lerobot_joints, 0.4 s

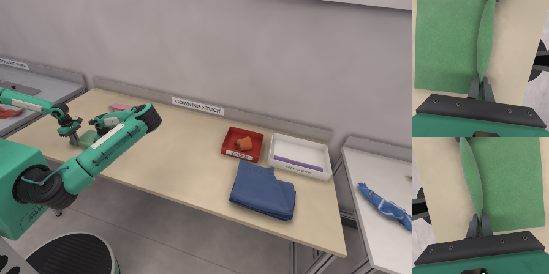R joints 111 28 -122 110 -71 52 -18, 516 -57 27, -4 22 -97, 100 -2 -5, 8. L joints 105 40 -115 113 -78 61 -24, 514 123 26, -4 -22 -98, -100 3 4, 8. Torso joints 530. Base. Camera -243 -822 901, 76 17 -62, 27 -96 7
{"right_j1.pos": 111.4, "right_j2.pos": 27.6, "right_j3.pos": -122.2, "right_j4.pos": 110.2, "right_j5.pos": -71.5, "right_j6.pos": 51.9, "right_j7.pos": -17.8, "right_grip.pos": 7, "left_j1.pos": 105.3, "left_j2.pos": 39.6, "left_j3.pos": -115.0, "left_j4.pos": 113.2, "left_j5.pos": -77.6, "left_j6.pos": 60.8, "left_j7.pos": -24.1, "left_grip.pos": 8, "t1.pos": 530.2, "forward.pos": 0.0, "left.pos": 0.0, "turn_left.pos": 0.0}

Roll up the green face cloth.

{"right_j1.pos": 106.4, "right_j2.pos": 27.3, "right_j3.pos": -117.9, "right_j4.pos": 101.3, "right_j5.pos": -57.8, "right_j6.pos": 62.3, "right_j7.pos": -27.8, "right_grip.pos": 6, "left_j1.pos": 102.5, "left_j2.pos": 37.1, "left_j3.pos": -112.8, "left_j4.pos": 104.1, "left_j5.pos": -63.6, "left_j6.pos": 69.3, "left_j7.pos": -32.5, "left_grip.pos": 5, "t1.pos": 529.8, "forward.pos": 0.0, "left.pos": 0.0, "turn_left.pos": 0.0}
